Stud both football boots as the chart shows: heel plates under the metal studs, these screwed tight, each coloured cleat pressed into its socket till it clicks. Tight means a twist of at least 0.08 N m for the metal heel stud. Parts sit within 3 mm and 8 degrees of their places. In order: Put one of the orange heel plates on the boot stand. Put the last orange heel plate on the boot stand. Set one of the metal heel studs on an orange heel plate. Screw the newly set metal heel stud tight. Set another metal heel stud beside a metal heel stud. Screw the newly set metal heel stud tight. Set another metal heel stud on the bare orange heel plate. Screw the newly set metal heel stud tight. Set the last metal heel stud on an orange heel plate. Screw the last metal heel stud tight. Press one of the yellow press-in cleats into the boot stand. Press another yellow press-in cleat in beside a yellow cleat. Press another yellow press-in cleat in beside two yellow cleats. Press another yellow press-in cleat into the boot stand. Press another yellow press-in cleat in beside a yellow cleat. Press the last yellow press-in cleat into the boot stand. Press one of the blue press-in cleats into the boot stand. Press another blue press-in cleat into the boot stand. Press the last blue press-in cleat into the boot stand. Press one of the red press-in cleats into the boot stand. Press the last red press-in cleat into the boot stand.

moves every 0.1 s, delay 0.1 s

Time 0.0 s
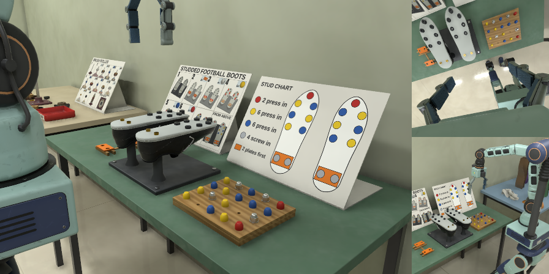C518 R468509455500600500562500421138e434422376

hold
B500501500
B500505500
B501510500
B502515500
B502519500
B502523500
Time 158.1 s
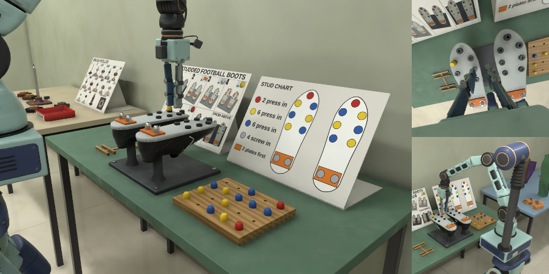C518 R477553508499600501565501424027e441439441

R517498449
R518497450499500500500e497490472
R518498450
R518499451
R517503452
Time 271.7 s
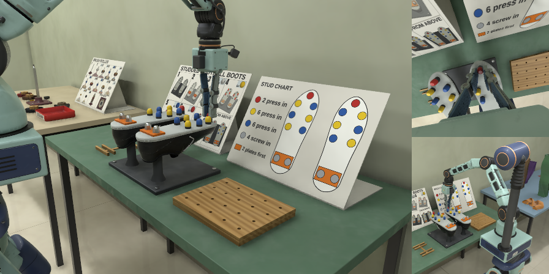C518 R502560506499600500565500424016e455451443

R500501501500500500515
R500501501500500500511
R500500500
hold
hold
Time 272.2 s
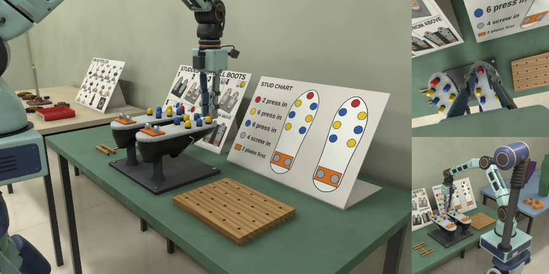C518 R502560506500600500565500424027e455451444

hold
R500489500500500500540
R500477499500500500540
R499468497500500500540
R497463494500500500540
R492461487500500500530
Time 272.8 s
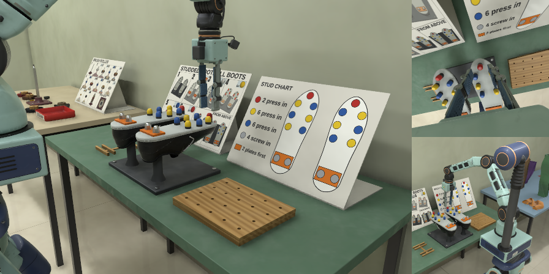C518 R502551506500600500565500424050e452447442

R486462479e481477478
R483466471
R482472466
R480475465
R480478466
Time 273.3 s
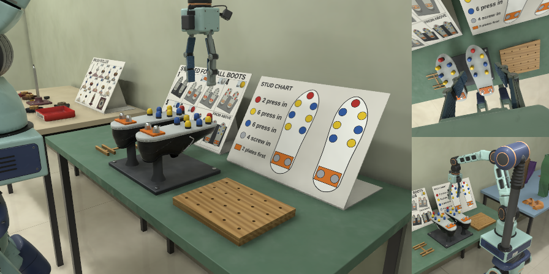C518 R494530491500600501565500424080e436432427

R485484474
R491490483
R496496492
hold
hold
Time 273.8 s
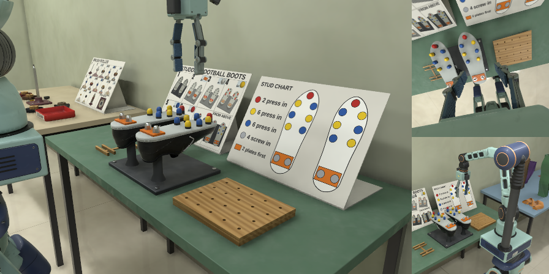C518 R488524481500600501565500424080e428427422

hold
hold
hold
hold
hold
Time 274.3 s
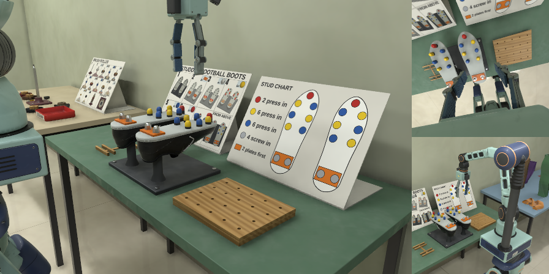C518 R488524481500600500565500424080e428427422

hold
hold
hold
hold
hold
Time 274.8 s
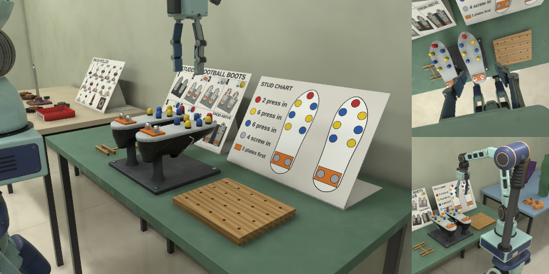C518 R488524481500600500565500424080e428427422

done
